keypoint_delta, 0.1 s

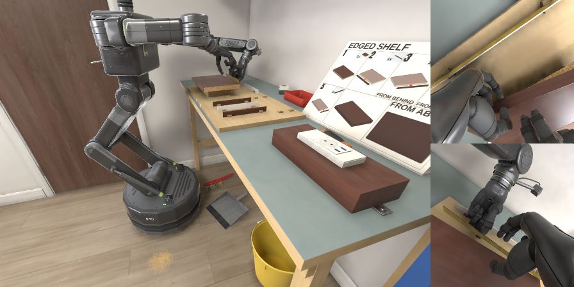R 60 174 1139, 18 98 9, 93 -20 30, 43, tips 15 18 124, 24 75 125, 6 76 125, -10 41 66, -21 39 59. L 78 218 1184, -88 26 -39, -25 -96 -7, 9, tips 17 -30 107, 19 -62 108, 7 -46 63, -11 -43 56, -22 -42 51. Base. Camera 1147, -1 49 87, 100 3 0

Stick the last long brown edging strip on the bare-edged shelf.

R496499501455495493467515495t500500500r500500500l500500500 L494513502503496493497479491t501493496i501508496m500500500r500500500l500500500 B500500500
